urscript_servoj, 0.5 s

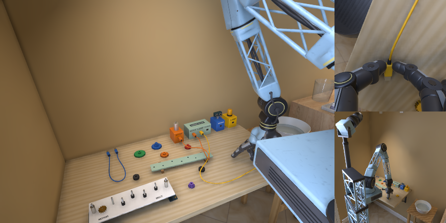R joints -36 49 -30 147 116 25 -142, 397 37 23, 0 0 -100, 78 63 0, 9, tips 0 -19 175, 30 111 168, 0 13 176, -30 111 168. Torso joints 586. Camera -198 491 610, 90 -9 -43, -14 -99 -7
servoj([-0.6222, 0.8528, -0.5238, 2.5575, 2.0244, 0.4357, -2.4839])
rq_move(240)
set_thumb([0.000, -0.019, 0.175])
set_index([0.030, 0.111, 0.168])
set_middle([0.000, 0.013, 0.176])
set_ring([-0.030, 0.111, 0.168])
set_torso([0.586])

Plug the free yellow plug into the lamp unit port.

servoj([-0.5476, 0.6674, -0.5006, 2.4922, 1.5090, 0.3253, -2.1618])
rq_move(255)
set_thumb([0.000, 0.005, 0.163])
set_index([0.030, 0.097, 0.175])
set_middle([0.000, -0.019, 0.159])
set_ring([-0.030, 0.099, 0.175])
